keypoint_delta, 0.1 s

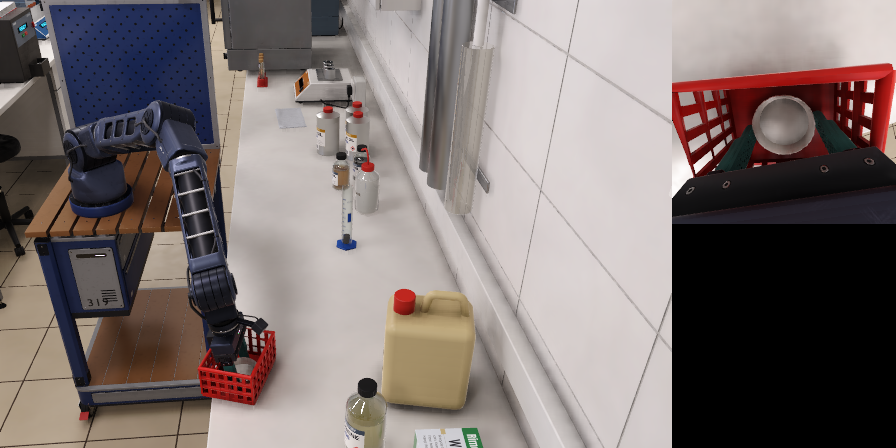R -209 988 1022, 17 98 -1, -7 0 -100, 79. Camera 1843, 0 51 86, 100 -1 0

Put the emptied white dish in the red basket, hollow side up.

R500500500501500515499500485
